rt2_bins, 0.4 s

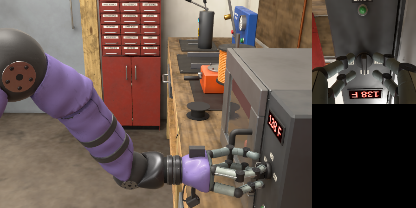R 699 294 1071, 100 0 0, 0 100 0, 31, tips 19 -23 147, 18 24 147, -18 24 147, -18 -24 147. Camera 504 -306 1456, -1 93 -37, 100 1 0

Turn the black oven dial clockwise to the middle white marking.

0 115 128 129 128 128 128 165 128 124 128 128 132 128 128 132 128 128 124 128
